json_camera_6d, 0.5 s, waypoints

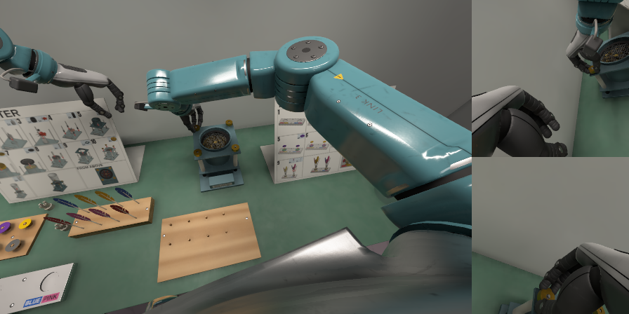R -148 -110 562, 0 60 80, 23 -78 59, 15, tips 14 31 124, 22 58 125, 4 63 126. L -358 -135 459, 0 60 80, -57 66 -50, 19, tips 15 -30 125, 21 -64 126, 4 -64 125. Base. Head -19 53. Camera 536, 0 -60 -80
{"right": {"position": [-0.148, -0.110, 0.562], "rotation": [-0.974, -0.182, 0.134, 0.226, -0.779, 0.585], "gripper": 0.015, "thumb": [0.014, 0.031, 0.124], "index": [0.022, 0.058, 0.125], "middle": [0.004, 0.063, 0.126]}, "left": {"position": [-0.358, -0.135, 0.459], "rotation": [0.823, 0.453, -0.343, -0.568, 0.656, -0.498], "gripper": 0.019, "thumb": [0.015, -0.030, 0.125], "index": [0.021, -0.064, 0.126], "middle": [0.004, -0.064, 0.125]}, "base": [0.000, 0.000, 0.000], "head": [-0.331, 0.921]}

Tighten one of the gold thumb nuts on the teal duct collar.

{"right": {"position": [-0.145, -0.109, 0.561], "rotation": [-0.972, -0.187, 0.142, 0.235, -0.775, 0.586], "gripper": 0.020, "thumb": [0.013, 0.028, 0.123], "index": [0.020, 0.061, 0.125], "middle": [0.004, 0.066, 0.126]}, "left": {"position": [-0.358, -0.135, 0.458], "rotation": [0.823, 0.453, -0.343, -0.568, 0.657, -0.496], "gripper": 0.019, "thumb": [0.015, -0.030, 0.125], "index": [0.021, -0.065, 0.126], "middle": [0.004, -0.064, 0.125]}, "base": [0.000, 0.000, 0.000], "head": [-0.329, 0.921]}
